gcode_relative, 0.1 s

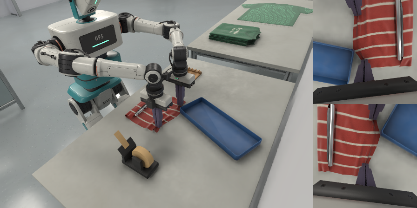R 589 -70 13, 0 0 -100, 99 10 0, 2. L 572 107 13, 1 -1 -100, -99 -10 -1, 2. Base. Camera 1065 -519 659, -57 53 -63, 73 68 -8

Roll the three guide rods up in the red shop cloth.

T1 G91 G1 X-0.3 Y-0.2 Z1.0 A0.0 B0.0 C0.0 S2.3
T2 G91 G1 X0.0 Y0.4 Z1.5 A0.0 B0.0 C0.0 S4.6
